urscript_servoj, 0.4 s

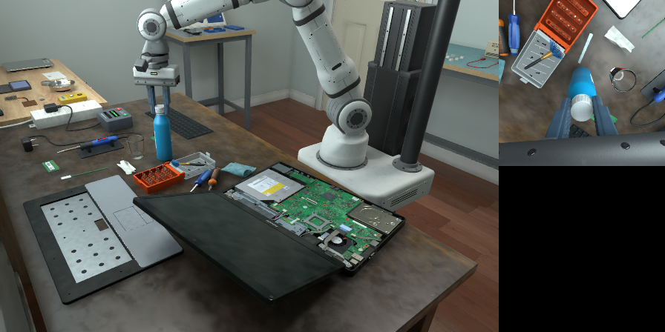R joints 25 24 86 0 70 -75, 568 -235 157, 0 0 -100, 77 -64 0, 27. Torso joints 305. Base. Camera 945 730 546, -50 -71 -49, -82 57 2
servoj([0.4334, 0.4249, 1.5008, 0.0023, 1.2149, -1.3073])
rq_move(193)
set_torso([0.305])
set_base([0.000, 0.000, 0.0000])

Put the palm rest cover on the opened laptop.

servoj([0.4293, 0.4159, 1.5240, 0.0024, 1.2016, -1.3178])
rq_move(203)
